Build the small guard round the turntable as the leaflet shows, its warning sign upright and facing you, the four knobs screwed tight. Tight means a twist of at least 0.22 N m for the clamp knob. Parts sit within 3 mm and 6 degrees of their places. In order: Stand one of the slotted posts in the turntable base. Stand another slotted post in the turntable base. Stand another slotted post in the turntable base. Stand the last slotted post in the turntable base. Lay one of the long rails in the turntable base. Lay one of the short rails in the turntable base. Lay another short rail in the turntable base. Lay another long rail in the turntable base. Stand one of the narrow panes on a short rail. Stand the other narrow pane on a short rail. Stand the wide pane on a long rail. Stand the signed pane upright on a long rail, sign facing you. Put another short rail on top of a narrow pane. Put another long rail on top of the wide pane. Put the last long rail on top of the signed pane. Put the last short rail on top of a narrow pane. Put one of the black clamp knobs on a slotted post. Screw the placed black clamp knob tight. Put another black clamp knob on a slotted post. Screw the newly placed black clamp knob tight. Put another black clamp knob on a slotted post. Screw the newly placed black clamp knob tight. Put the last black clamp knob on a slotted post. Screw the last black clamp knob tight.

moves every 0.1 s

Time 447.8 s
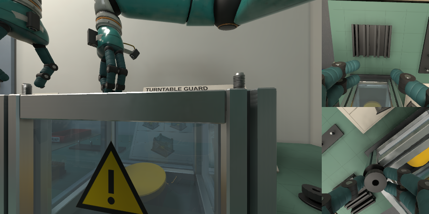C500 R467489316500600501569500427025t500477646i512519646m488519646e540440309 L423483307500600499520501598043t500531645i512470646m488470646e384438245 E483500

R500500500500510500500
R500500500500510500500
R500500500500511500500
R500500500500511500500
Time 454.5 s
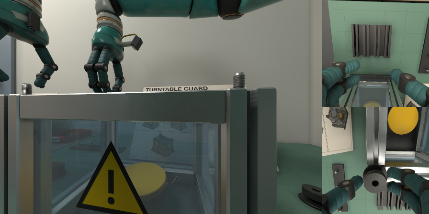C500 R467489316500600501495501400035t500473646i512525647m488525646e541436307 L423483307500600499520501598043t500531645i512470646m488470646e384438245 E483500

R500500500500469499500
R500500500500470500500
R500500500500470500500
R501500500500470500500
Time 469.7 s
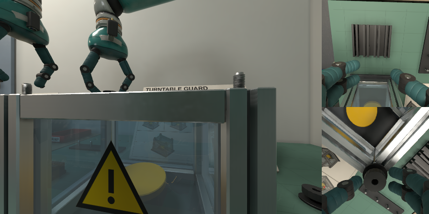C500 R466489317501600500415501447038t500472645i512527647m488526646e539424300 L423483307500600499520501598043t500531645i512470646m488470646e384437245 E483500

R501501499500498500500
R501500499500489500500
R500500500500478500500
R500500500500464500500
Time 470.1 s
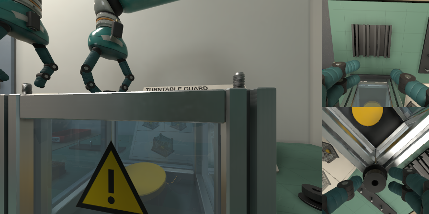C500 R467489316500600500426501433038t500472645i512527647m488526646e539425300 L423483307500600499520501598043t500531645i512470646m488470646e384437245 E483500

R500500500500453500500
R500500500500448500500
R500500500500447500500e501508505
R500500500500447500500
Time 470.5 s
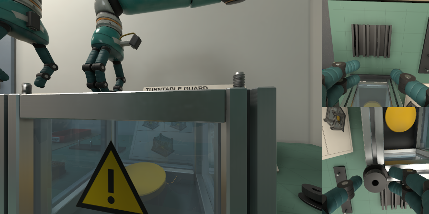C500 R467489316500600501491501400038t500472645i512527647m488526646e540430303 L423483307500600499520501598043t500531645i512470646m488470646e384437245 E483500

R500499500500448499500
R500499500500448500500
R500500499500447500500
R500501500500447500500
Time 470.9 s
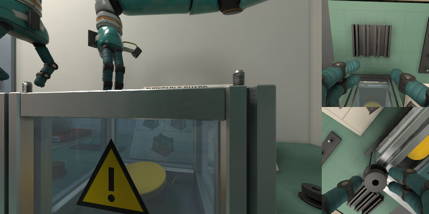C500 R467488316500600501565500424038t500472645i512527647m488526646e541434306 L423483307500600499520501598043t500531645i512470646m488470646e384437245 E483500

R500501500500447500500e499507504
R500500500500447500500
R500499500501447500500
R500501500500448499500
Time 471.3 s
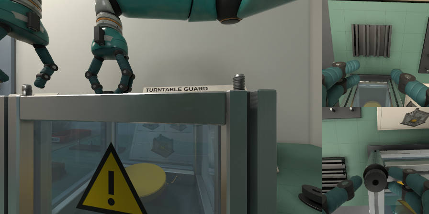C500 R467489316500600501600501494038t500472645i512527647m488526646e541438308 L423484307500600499520501598043t500531645i512470646m488470646e384437245 E483500

R500500500500448499500
R500500500500447500500
R500500499500447500500
R500500500500447500500e500505502
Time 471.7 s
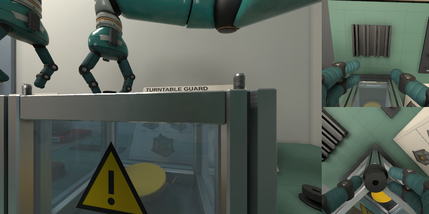C500 R467489316500600501574500567038t500472645i512527647m488526646e540442310 L423483307500600499520501598043t500531645i512470646m488470646e384437245 E483500

R500500500500447499500
R500500500500447500500
R500501500500447500500
R500501500500448499500
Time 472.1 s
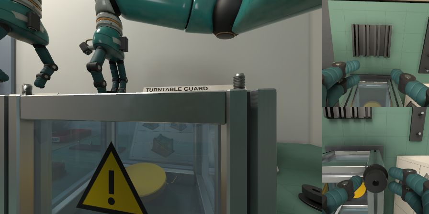C500 R467489316500600500504500600038t500472645i512527647m488526646e540445311 L423483307500600499520501598043t500531645i512470646m488470646e384437245 E483500

R499500500500448499500
R500500500500447500500
R500500500500449500500
R501500500500458499500
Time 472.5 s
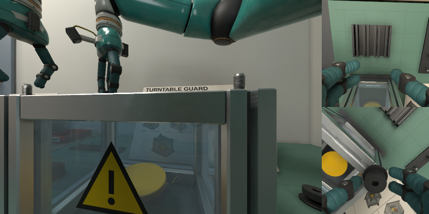C500 R467489316500600501432499573038t500472645i512527647m488526646e539449312 L423483307500600499520501598043t500531645i512470646m488470646e384437245 E483500

R501500500500470499500e500500500
R500500500500484500500
R500499500
hold
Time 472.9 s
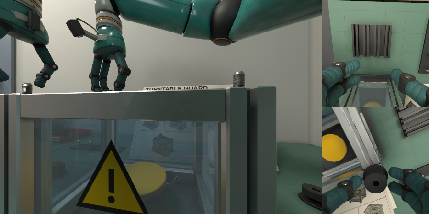C500 R467489316500600501414500551038t500472645i512527647m488526646e539448312 L423483307500600499520501598043t500531645i512470646m488470646e384437245 E483500

hold
Rt500504500i500496500m500497500
Rt500505500i500495500m500496500
Rt500505500i500495500
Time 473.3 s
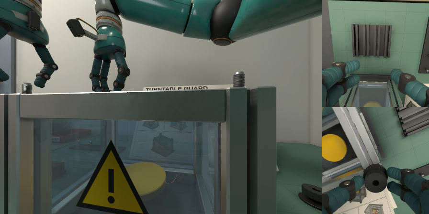C500 R467489316500600501414500551031t500476645i512524647m488524646e539448312 L423483307500600499520501598043t500531645i512470646m488470646e384437245 E483500

Rt500505500i500495500m500496500
Rt500499500i500495500m500496500
Rt500499500i500495500
Ri500500499m500499501
Rt500506499i500497499m500499500
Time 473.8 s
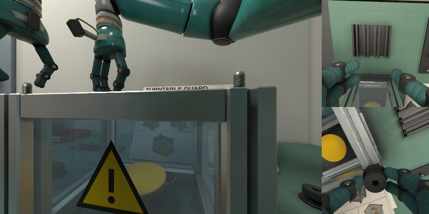C500 R467489316500600501414500551028t500476646i512520647m488521647e539448312 L423483307500600499520501598043t500531645i512470646m488470646e384437245 E483500

R500500500500501500500t500510497i500495498m500496498
R500500500500510500500t500513496i500491497m500493497
R500500500500521500500
R499500500500534500500m500493498
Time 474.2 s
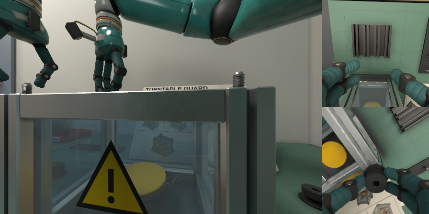C500 R467489316501600500428500569024t500479645i512519646m488520646e539448312 L423483307500600499520501598043t500531645i512470646m488470646e384437245 E483500

R499500500500544501500i500492498
R500500500500548501500
R500500501500549500500
R500500501500550500500e501491497
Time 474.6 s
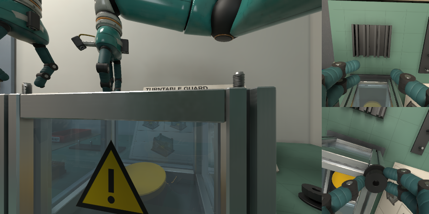C500 R467489316500600500492500600024t500479645i512519646m488520646e539446311 L423483307500600499520501598043t500531645i512470646m488470646e384437245 E483500

R500500500500550500500 Le500501501
R501500500500549500500
R501500501500549500500e502492498
R500500501501549500500
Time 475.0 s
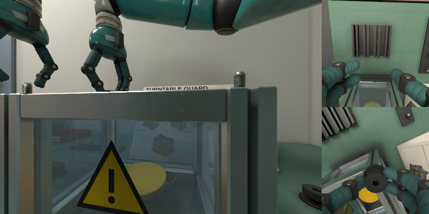C500 R467489316500600500561500579024t500479645i512519646m488520646e540443310 L423483307500600499520501598043t500531645i512470646m488470646e384438245 E483500

R500500500501549500500
R501500500500549501500
R501500500500549501500
R501500500500550500500
